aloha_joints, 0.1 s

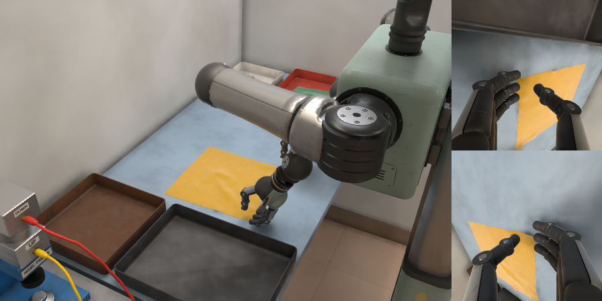R joints 68 78 -122 138 -12 -57 -74, 363 -286 38, 50 0 -86, -86 -1 -50, 23, tips 0 -21 145, 23 19 147, 0 19 147, -23 19 147. L joints 90 -15 -130 121 -80 -41 55, 359 6 40, 51 1 -86, 86 1 51, 23, tips 0 21 145, 23 -19 147, 0 -19 146, -23 -19 146. Torso joints 777. Base. Camera -62 920 933, 40 -72 -56, -88 -48 0
[1.573, -0.270, -2.277, 2.115, -1.400, -0.708, 0.956, 0.18, 0.000, 0.021, 0.145, 0.023, -0.019, 0.147, 0.000, -0.019, 0.146, -0.023, -0.019, 0.146, 1.186, 1.358, -2.126, 2.414, -0.210, -1.001, -1.292, 0.18, 0.000, -0.021, 0.145, 0.023, 0.019, 0.147, 0.000, 0.019, 0.147, -0.023, 0.019, 0.147, 0.777, 0.000, 0.000, 0.000]

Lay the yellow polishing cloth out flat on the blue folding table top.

[1.654, -0.239, -2.250, 2.158, -1.308, -0.621, 0.887, 0.18, 0.000, 0.022, 0.145, 0.023, -0.019, 0.147, 0.000, -0.020, 0.146, -0.023, -0.019, 0.147, 1.190, 1.366, -1.970, 2.442, -0.586, -0.949, -1.003, 0.18, 0.000, -0.021, 0.145, 0.023, 0.019, 0.147, 0.000, 0.019, 0.147, -0.023, 0.020, 0.147, 0.779, 0.000, 0.000, 0.000]
